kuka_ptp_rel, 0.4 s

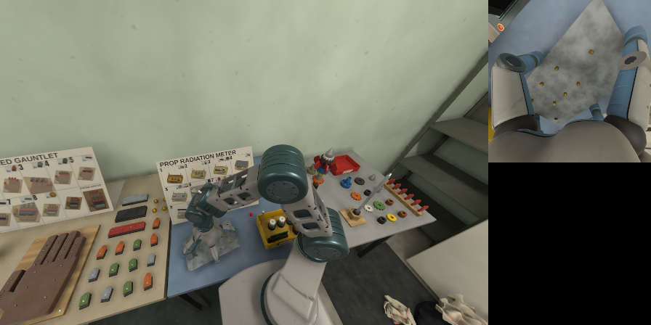R joints 51 -117 26 112 0 42 55, 314 204 26, 0 0 -100, 98 19 0, 123, tips 0 -69 157, 114 0 146, 0 73 157, -113 0 147. Torso joints 592. Base. Camera 20 142 725, 71 -19 -68, -25 -97 0

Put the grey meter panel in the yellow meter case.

PTP_REL {A1 -0.18, A2 0.36, A3 -4.20, A4 -0.17, A5 -0.01, A6 4.36, A7 -0.16}
GRIP(108.4)
SET_index({index_x -1.3, index_y 0.0, index_z 1.2})
SET_ring({ring_x 2.8, ring_y 0.0, ring_z 2.3})
